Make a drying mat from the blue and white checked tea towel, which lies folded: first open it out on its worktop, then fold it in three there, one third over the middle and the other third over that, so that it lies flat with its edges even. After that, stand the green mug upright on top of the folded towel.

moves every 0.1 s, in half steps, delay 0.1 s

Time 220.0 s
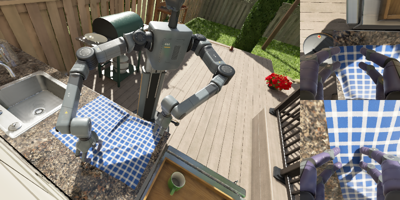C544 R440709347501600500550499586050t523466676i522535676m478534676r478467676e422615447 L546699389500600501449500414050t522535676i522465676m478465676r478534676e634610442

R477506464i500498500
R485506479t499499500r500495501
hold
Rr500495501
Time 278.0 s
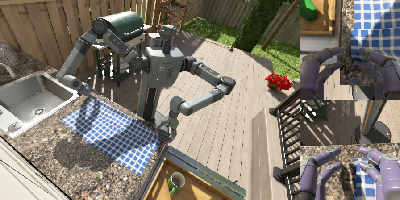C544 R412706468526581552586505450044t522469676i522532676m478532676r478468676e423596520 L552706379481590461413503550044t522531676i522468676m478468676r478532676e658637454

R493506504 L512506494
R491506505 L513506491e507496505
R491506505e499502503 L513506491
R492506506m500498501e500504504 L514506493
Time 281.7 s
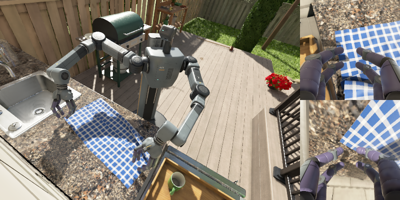C544 R384699404502590455600497499032t522475676i522526676m478525676r478474676e416623533 L513701331453582468440497580031t522525676i522475676m478474675r478525676e609650437

R492506480486496503500 L490498463492514506500
R493506481487496502500 L491496464494514505500
R494506485492498502500 L493498477495510503500
hold
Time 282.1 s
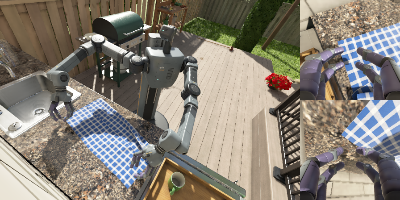C544 R382700399503585448600499503032t522475676i522526676m478525676r478474676e415628532 L510700323446579471450498587032t522525676i522474676m478474675r478525676e593650438

hold
L505498497
hold
hold
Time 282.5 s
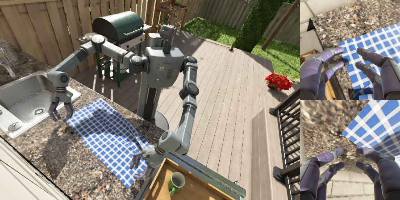C544 R382701398502585447600499503032t522475676i522526676m478525676r478474676e415629532 L510700323446579470450499587032t522525676i522474676m478474675r478525676e590650439

hold
hold
hold
R501498502
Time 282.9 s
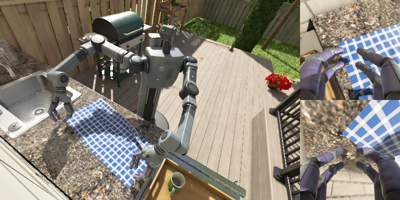C544 R382701398502585447600499503032t522475676i522526676m478525676r478474676e415629532 L510700323446579470450499587032t522525676i522474676m478474675r478525676e590650439

L502500499
hold
hold
hold
L505494518501500497500
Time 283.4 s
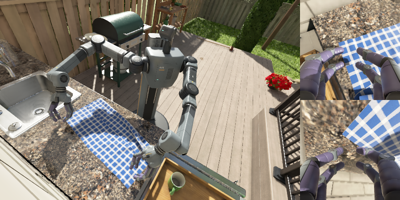C544 R382701398502585447600499503032t522475676i522526676m478525676r478474676e415629532 L510700322446579470450499587032t522525676i522474676m478474675r478525676e590650439

L511492535502500495500
L517492541502500495500
L517492545504500495500
L519492558504502495500
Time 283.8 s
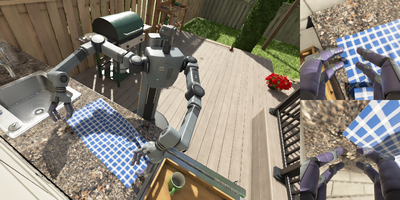C544 R382701398502585447600499503032t522475676i522526676m478525676r478474676e415629532 L512699328449580470450500586032t522525676i522474676m478474675r478525676e603651437

L525496570504502495500
L531502574
L533508573
L523516553
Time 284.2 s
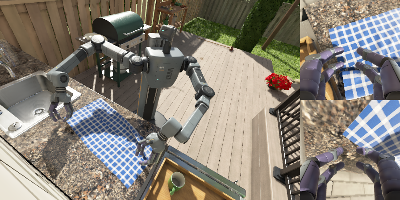C544 R382701398502585447600499503032t522475676i522526676m478525676r478474676e415629532 L517698342451582471450501586032t522525676i522474676m478474675r478525676e622651439

L510524524502502499500
L503528510502500499500
L504526512
L514516522504496498500
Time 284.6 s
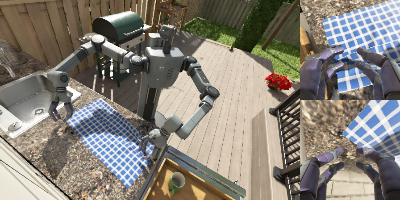C544 R382701398502585447600499503032t522475676i522526676m478525676r478474676e415629532 L521703350451583471450500586032t522525676i522474676m478474675r478525676e630654441

L523504531503492496500
L524500537503490496500
L524502537503488496500
L524500537503490496500
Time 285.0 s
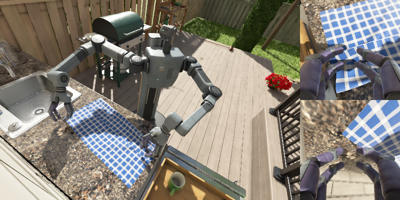C544 R382701398502585447600499503032t522475676i522526676m478525676r478474676e415629532 L525705357455584470444500583032t522525676i522474676m478474675r478525676e639652444

L524500537504490495500
L524500537504490495500
L523500536503490496500
L516500523504494498500
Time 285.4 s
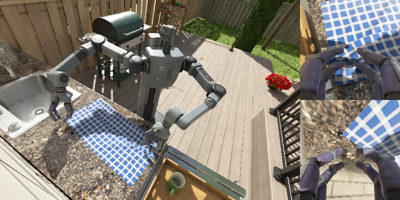C544 R382701398502585447600499503032t522475676i522526676m478525676r478474676e415629532 L530705364460586468438500579032t522525676i522474676m478474675r478525676e644650446

hold
L500500500m500500501
hold
L501500502
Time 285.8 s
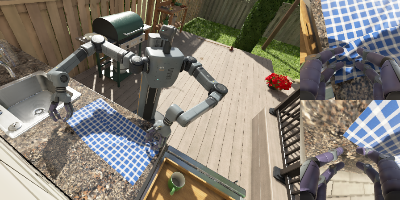C544 R382701398502585447600499503032t522475676i522526676m478525676r478474676e415629532 L532706367461586468436500577032t522525676i522474676m478474676r478525676e646649447

hold
hold
Lm500500499
R505496504504500498500 L500494500
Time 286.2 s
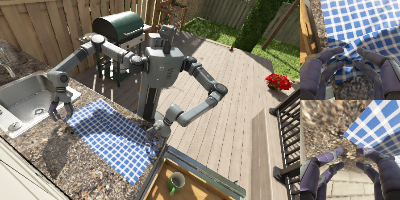C544 R382701398502585447600499503032t522475676i522526676m478525676r478474676e415628532 L532705367461586468436500577032t522525676i522474676m478474676r478525676e646649447

R515484521513504498500 L500474500
R526474538521508496500 L502462499500498500500
R535476551527512495500e513454504 L505470502499496498500
R540486560533514494500 L507482501499496498500
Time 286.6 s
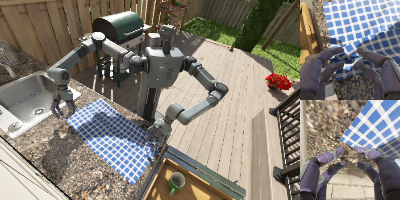C544 R386697405502590457600497498032t522475676i522526676m478525676r478474676e416623533 L532700367462587468435500576032t522525676i522474676m478474675r478525676e646647447

R543492566538516492500 L507490501502494499500
R544494567540516491500 L507494501502494499500
R543494570541516492500 L507496501501494497500
R544496572541516492500e511458481 L507496501499494498500
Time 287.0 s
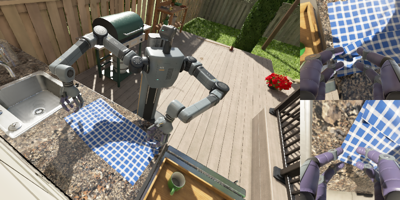C544 R395696420503598483599494484032t522475676i522526676m478525676r478474676e420611533 L534698367464587467432500573032t522525676i522474676m478474675r478525676e647645447

R544496572542518490500e508464480 L505496502499494498500e500484500
R544496572542518490500e507466478 L509496500501494497500
R543500570540516491500 L513498498501492497500
R543506570538516492500 L522502495501488497500
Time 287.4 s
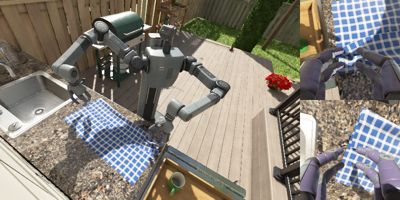C544 R405695437508599512595496470032t522475676i522526676m478525676r478474676e422603529 L536697367467588465429501570032t522525676i522474676m478474675r478525676e647642447

R543510570538516492500 L532504492503484496500
R543514570538514492500 L538506492502482495500
R543516570536514491500 L538508492502482495500
R543518570536516491500 L538508492502482495500
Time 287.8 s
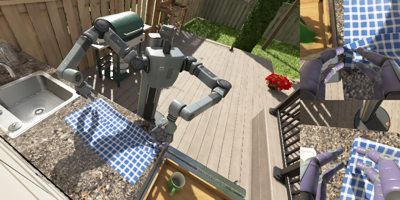C544 R414697453516591537591501458032t522475676i522526676m478525676r478474676e424596525 L543699365474589462421503561032t522525676i522474676m478474675r478525676e649640448

R541516571537516492500e497492477 L538508492502482495500
R535512559532512492500 L532506492502484495500
R518506531518506495500 L518504495
hold
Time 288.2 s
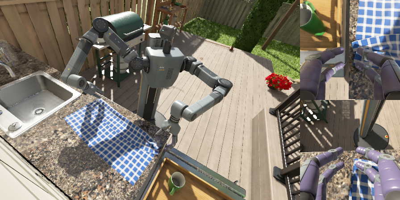C544 R423700468526579555586507450032t522475676i522526676m478525676r478474676e424594521 L551700364482590461414505551032t522525676i522474676m478474675r478525676e650639449

hold
hold
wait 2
L498500501
hold
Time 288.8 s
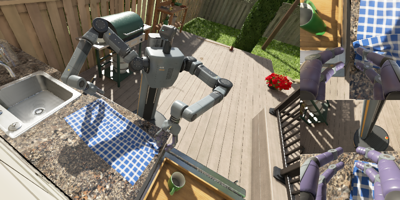C544 R423700468526579556586507450032t522475676i522526676m478525676r478474676e424593520 L551700363482590461414505551032t522525676i522474676m478474675r478525676e650639449

hold
R503514501 L496516500
R504528500 L493530499
R504528498 L495532498
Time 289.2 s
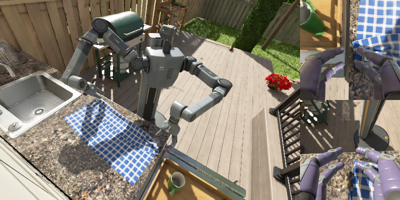C544 R423703468526579556586507450032t522475676i522526676m478525676r478474676e423594519 L550704364483590461414505551032t522525676i522474676m478474675r478525676e650640448

R500522500 L497520499
R492512502 L505510511
R481504503 L512506523
R474504502 L514506527
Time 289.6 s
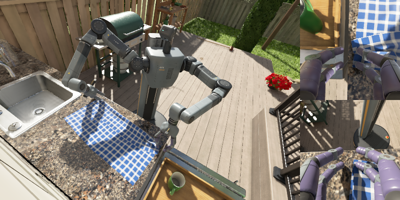C544 R422706468526579556586507450032t522475676i522526676m478525676r478474676e422595517 L550706365482590461414505550032t522525676i522474676m478474675r478525676e650641448

R471504501 L514506527
R473504500499500503500m500501501e497506504 L512504528r500502500
R476504501497500504500 L512504528r500503501
R478504500497500504500 L510504529
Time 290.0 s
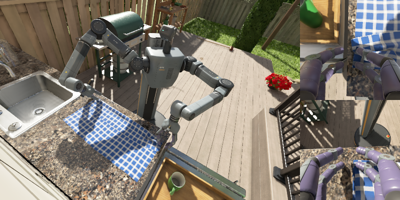C544 R416706468526580555586506450032t522475676i522526676m478525676r478474676e422596518 L553706372482590461414505551032t522525676i522474676m478474675r478524675e656641452

R478504500497500504500 L512504528r500503501
R479504498497500504500 L511504526r500503501
R479504499496500505500 L510504524r500503501
R487504500 L506504515
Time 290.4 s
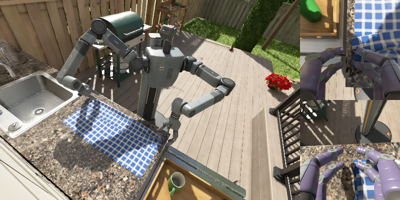C544 R412706467525581553586506450032t522475676i522526676m478526676r478474676e422596518 L555706377482590461414505550032t522525676i522474676m478474675r478525675e659640454

Rm500501500
Lr500502501
Rm500499500
L502502499
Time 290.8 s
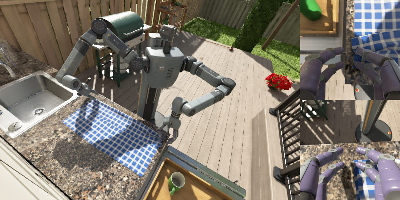C544 R411706467524582552586506450032t522475676i522526676m478527676r478474676e422596519 L556706378482590461414505551032t522525676i522474676m478474675r478526676e660640455

L502484499
L499468494r500502501
Rm500499501 L492464466r500500501
L485474440r500498499
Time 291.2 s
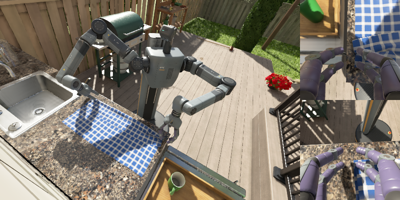C544 R411706467524582552586506450032t522475676i522526676m478526676r478474676e422596519 L555701375482590461414505551032t522525676i522474676m478474675r478528677e658638454

L480494431r500498499
L480510439
L483522457
L488528477
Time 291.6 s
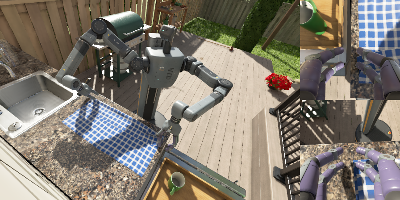C544 R411706467524582552586506450032t522475676i522526676m478525676r478474676e422596519 L552701363482591462414505551032t522525676i522474676m478474675r478526676e651639449

L495526491
L497520495
L495514489
L488506481
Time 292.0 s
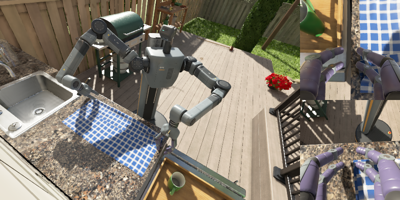C544 R411706467524582552586506450032t522475676i522526676m478525676r478474676e422596519 L550706360482590461414505551032t522525676i522474676m478474675r478525676e648642447

L483502475
L482502473
L484502477r500501501
L483500480
